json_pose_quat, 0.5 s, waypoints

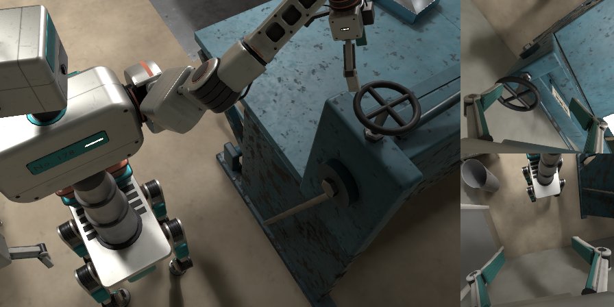R 433 -190 1420, 3 1 -100, 1 100 1, 144. L 388 681 1512, 31 23 -92, -70 71 -6, 144. Camera 846 76 2300, -44 25 -86, 50 87 0
{"right": {"position": [0.433, -0.190, 1.420], "rotation": [0.013, 0.004, 1.000, 0.004], "gripper": 0.144}, "left": {"position": [0.388, 0.681, 1.512], "rotation": [0.192, -0.379, 0.904, 0.046], "gripper": 0.144}}

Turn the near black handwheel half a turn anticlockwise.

{"left": {"position": [0.363, 0.679, 1.512], "rotation": [0.186, -0.379, 0.905, 0.047]}}
